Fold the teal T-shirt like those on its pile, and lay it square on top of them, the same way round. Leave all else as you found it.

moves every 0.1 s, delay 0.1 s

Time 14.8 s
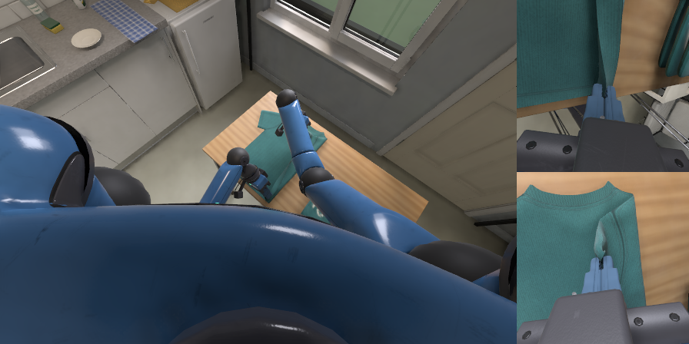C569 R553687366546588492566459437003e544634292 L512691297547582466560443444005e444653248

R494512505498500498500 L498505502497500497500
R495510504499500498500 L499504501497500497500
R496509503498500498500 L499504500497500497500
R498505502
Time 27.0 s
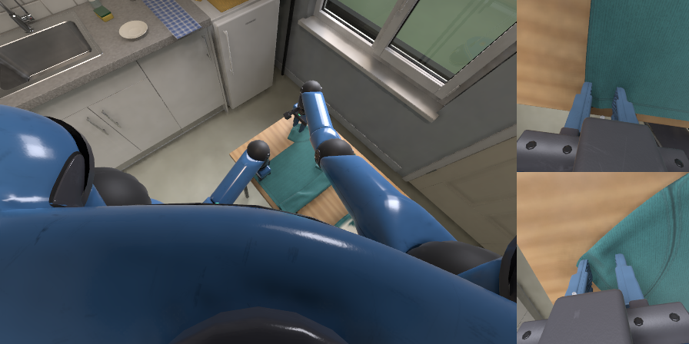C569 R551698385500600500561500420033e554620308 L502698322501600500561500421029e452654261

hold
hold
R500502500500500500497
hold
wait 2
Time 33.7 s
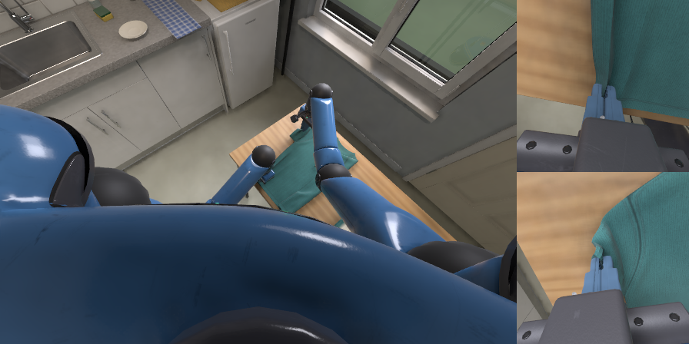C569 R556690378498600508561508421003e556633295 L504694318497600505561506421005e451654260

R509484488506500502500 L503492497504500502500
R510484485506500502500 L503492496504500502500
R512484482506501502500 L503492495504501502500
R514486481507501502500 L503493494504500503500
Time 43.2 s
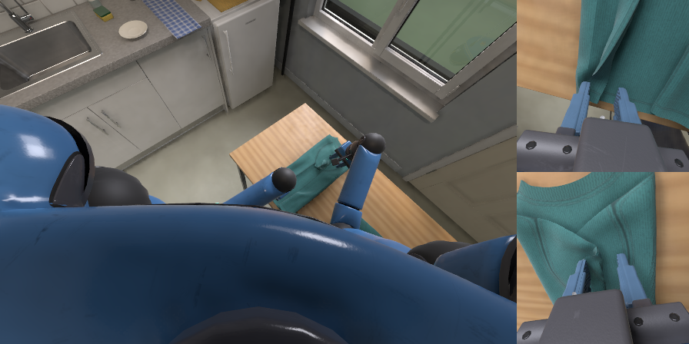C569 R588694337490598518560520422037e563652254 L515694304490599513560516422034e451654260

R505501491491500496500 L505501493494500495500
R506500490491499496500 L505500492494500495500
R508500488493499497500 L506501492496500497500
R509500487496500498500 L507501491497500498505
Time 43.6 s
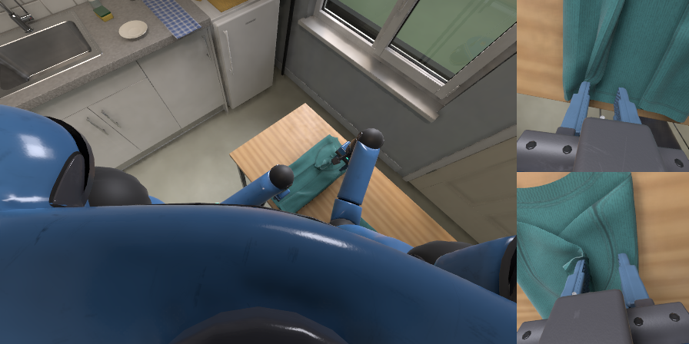C569 R590694333496600504561506421040e564651257 L517695301497600504561505421034e451654260

R511500486498500498500 L508500489498500498500
R511500485498500498500 L508499489498500499500
R509500486 L506499491498500499500
R507499490499500499504 L505499493498500498500
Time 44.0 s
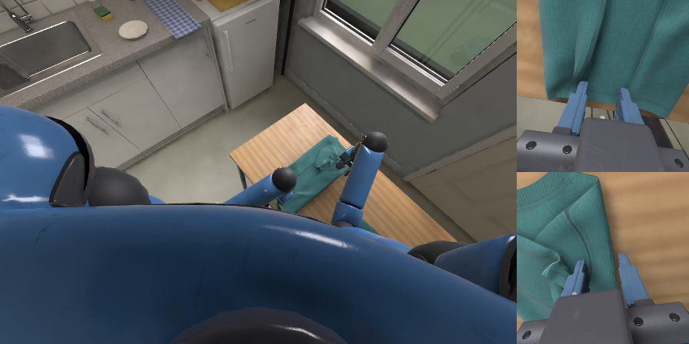C569 R595694326499600501561501421040e564652255 L520695296499600501561502421039e451654260

R506498494499500498500 L504499495500500498500
R504497496501500497500 L503498496501500498500
R503495498502500497500 L503495497502500497500
R503492499502500497500 L504491497502500497500
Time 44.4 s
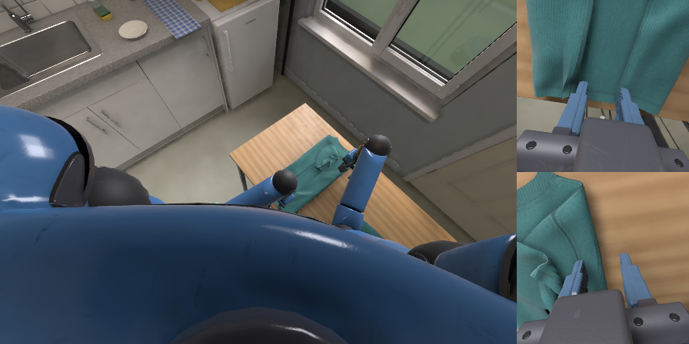C569 R597694323502600501561500421044e563652252 L522694294502600501561500421039e451654260

R503489500502500497500 L504488498502500497500
R502488500502500497500 L504487500502500497504
R502486500502500497500 L504486501502500497500
R503486500502500498500 L503486501502500498500
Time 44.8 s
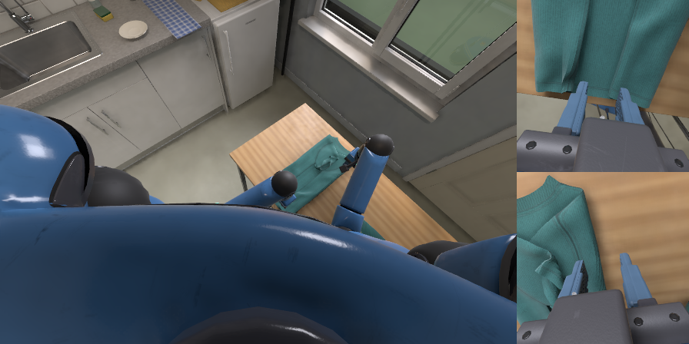C569 R598689324507600504561499421044e563652251 L524689294507600504561500421039e450654260

R502491500501500499500 L502491501501500499497
hold
R500499501
L500500500500500500507
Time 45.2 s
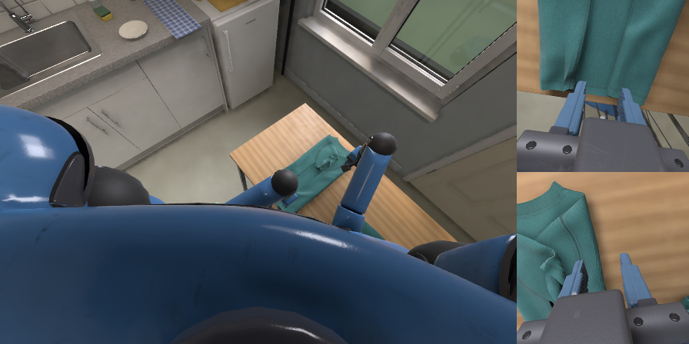C569 R599685324508600506561500421044e563652251 L525686294508599506561500421043e451654260

R500500500
hold
hold
R491500511498500499503 L494500505497500499500
R482500521496500497500 L489500511494500498503
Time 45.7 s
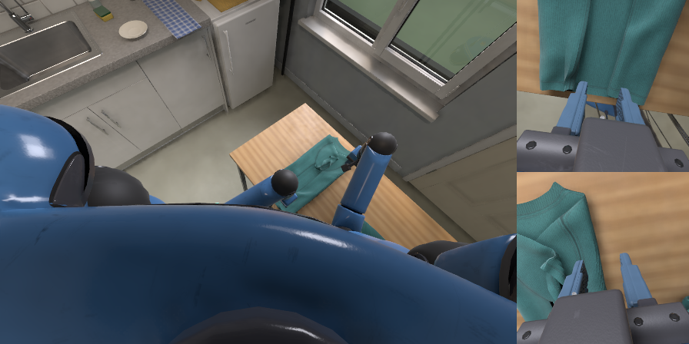C569 R599686324508600505561499421044e563652252 L524686294508600505561499421040e451654260

R480500524495500497500 L488501513493500497500
R482501521495500498496 L488502511492500498494
R484501518495500498500 L490503509492500498500
R486502516495500498493 L492504508493501498493
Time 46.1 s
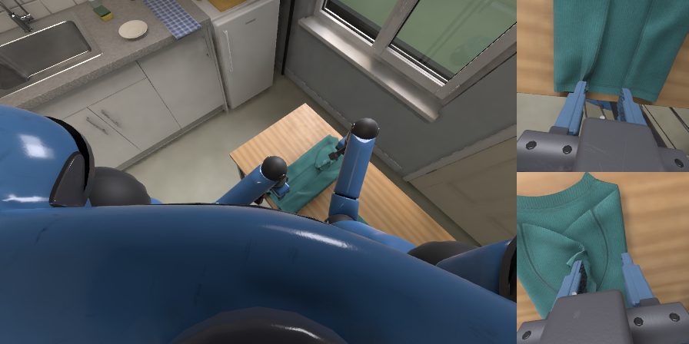C569 R591686334512599497561490421047e563650260 L519687299512599494561488422043e450654259

R489502513495500497500 L493504506493501498500
R490503510495500498500 L494505505493500498504
R491508508496501499500 L494509504495500499500
R493513506496501501500 L495512503497500499500
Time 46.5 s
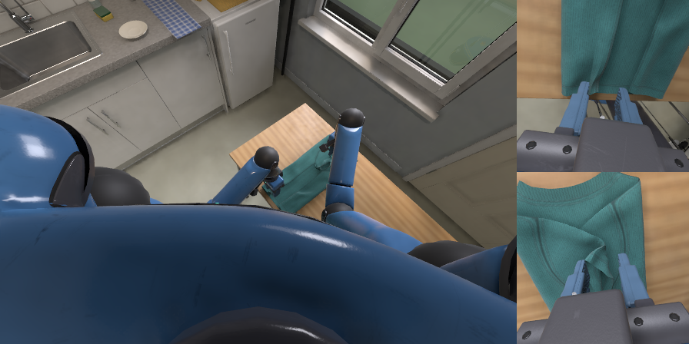C569 R586687340516598490560482422040e562648268 L516689302515597483559477423036e451654260

R495514504496500502500 L496512501498500499500
R497513502497500501500 L498510500498500500500
R500507498 L500506499
R504502494 L502502498
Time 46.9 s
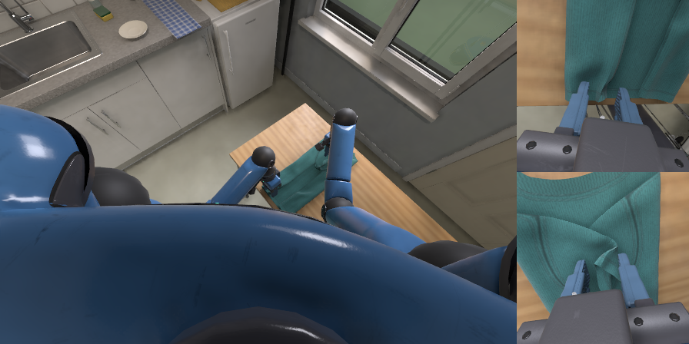C569 R584693341515598484560479423040e562646272 L515694303516597479559474424036e450654259

R508500490 L503500495
R510499487 L504499493
R511499485 L505499492
R511500485 L506500493
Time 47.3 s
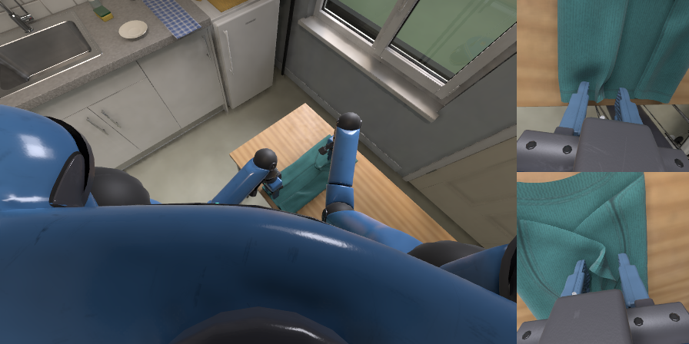C569 R587693337514598485560479423040e563648269 L516694301516597480559474424036e450654259

R512500485 L505500493
R512499486 L505500493
R511500487 L505500494
R510500488501500500500 L505499494501500500500
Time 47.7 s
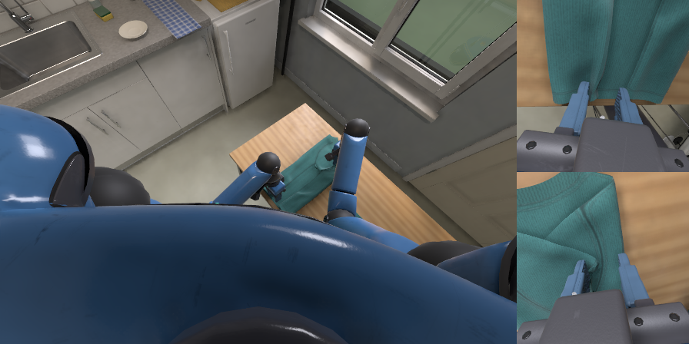C569 R592693330514598485560479423040e563649263 L519694297515597480559474424036e450654259

R509500489 L504500494
R507499491501500500504 L504500495501500501504
R506497495504500500500 L504498496504500501500
R504495497506500500503 L504494497507500501500
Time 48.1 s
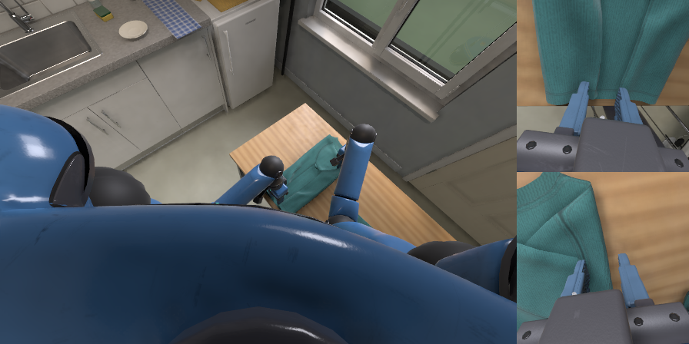C569 R596693326514598487560481422040e563651259 L521694295514597482560477423036e449654259

R504491498507499500500 L504490498508500502500
R504487499507499501500 L505487499508499502500
R504485500507500501500 L506484500508499501500
R503484501507500501500 L505483501507500501500
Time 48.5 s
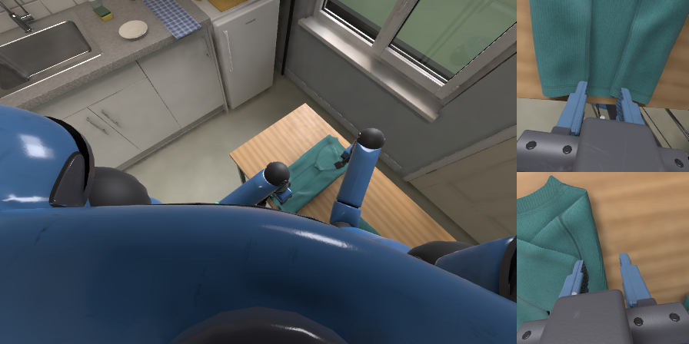C569 R598689325513599498561490421043e563652255 L523689295512599494561488421040e449654259

R502489501 L502489501504500501500
R500496501501500500504 L501496500
hold
L500500500500500500500
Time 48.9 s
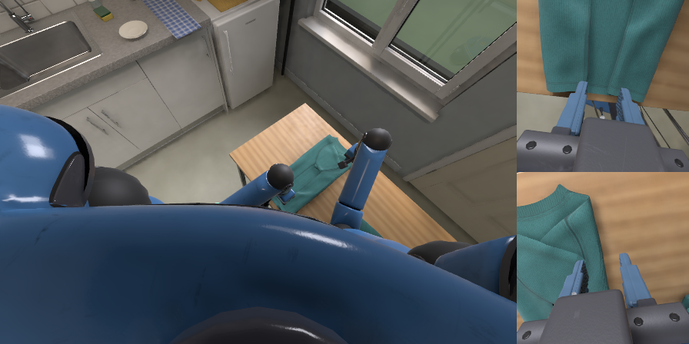C569 R598685326513599503561495421045e563652253 L524686295511599499561493421040e450654260

R500500499500500500497
hold
hold
hold
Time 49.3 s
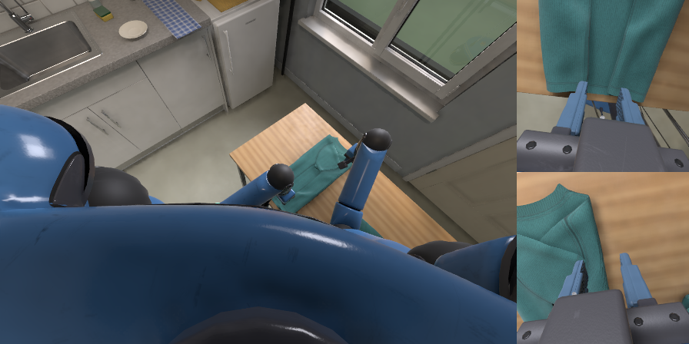C569 R598685325513599503561495421044e563652253 L524686295511599499561493421040e450654260

R500500501 B500501500
hold
R499500501 B500501498
R498500502500499500500 B501501497
R499500502 B501502496
